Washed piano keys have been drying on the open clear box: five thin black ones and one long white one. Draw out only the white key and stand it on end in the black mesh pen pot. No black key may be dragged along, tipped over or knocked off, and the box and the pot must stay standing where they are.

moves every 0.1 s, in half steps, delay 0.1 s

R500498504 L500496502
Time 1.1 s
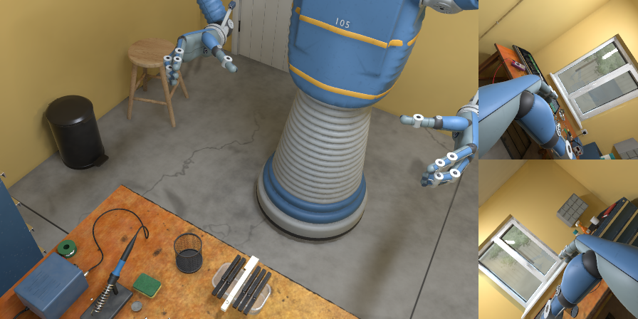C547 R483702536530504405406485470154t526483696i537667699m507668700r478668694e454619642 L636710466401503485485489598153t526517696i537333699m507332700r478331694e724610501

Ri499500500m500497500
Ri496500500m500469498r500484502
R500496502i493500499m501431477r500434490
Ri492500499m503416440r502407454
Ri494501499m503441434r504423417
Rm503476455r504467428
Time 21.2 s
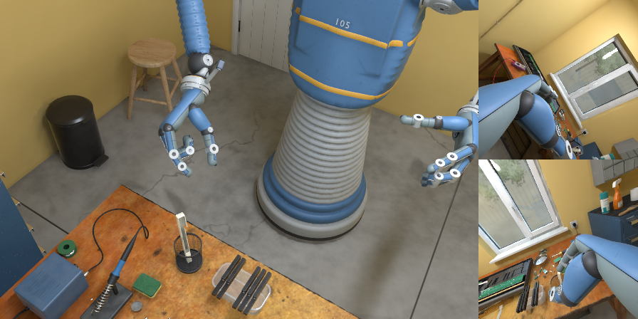C547 R483729459543560432416499446031t526535698i528614700m511570620r482564606e467625608 L637710466401503485485489598153t526517696i537333699m507332700r478331694e724610501

hold
hold
hold
hold
hold
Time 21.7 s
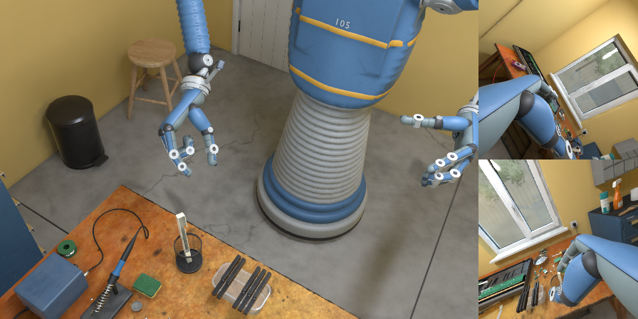C547 R483729459543560432416499446031t526535698i528614700m511570620r482564606e467625608 L637710466401503485485489598153t526517696i537333699m507332700r478331694e724610501

done
